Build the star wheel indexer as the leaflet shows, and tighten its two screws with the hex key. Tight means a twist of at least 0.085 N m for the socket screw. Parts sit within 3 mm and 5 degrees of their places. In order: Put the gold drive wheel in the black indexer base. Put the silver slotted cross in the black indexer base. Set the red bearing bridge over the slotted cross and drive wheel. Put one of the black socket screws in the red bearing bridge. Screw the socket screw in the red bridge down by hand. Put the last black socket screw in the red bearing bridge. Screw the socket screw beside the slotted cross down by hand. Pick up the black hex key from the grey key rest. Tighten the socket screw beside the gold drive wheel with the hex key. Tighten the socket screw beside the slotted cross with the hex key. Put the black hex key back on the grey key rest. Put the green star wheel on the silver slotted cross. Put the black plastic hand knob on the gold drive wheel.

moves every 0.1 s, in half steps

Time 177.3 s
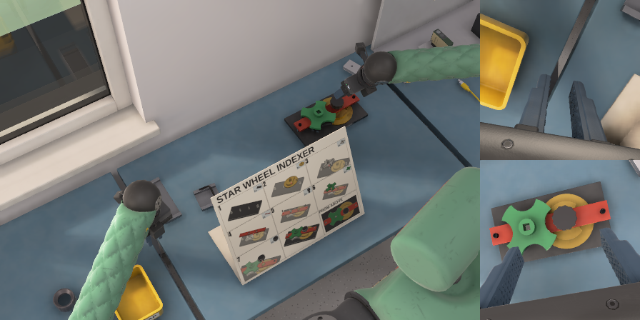C557 R574868551476589539585500552080e711799516 L437874431500600500574500567021e409831308

hold
hold
hold
hold
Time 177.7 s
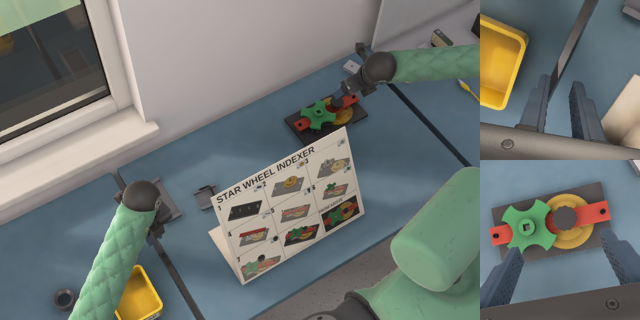C557 R574868551477589539585500552080e711799516 L437874431500600500574500567021e409831308

hold
hold
hold
hold
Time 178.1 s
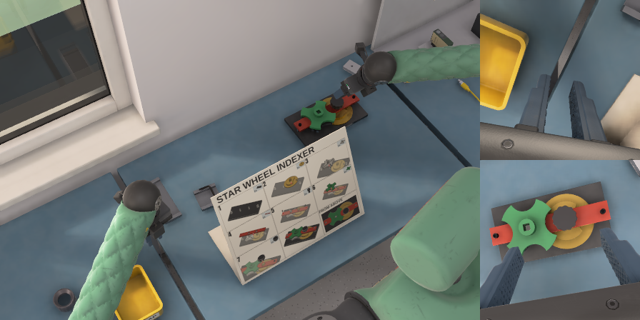C557 R574868551477589539585500552080e711799516 L437874431500600500574500567021e409831308

done
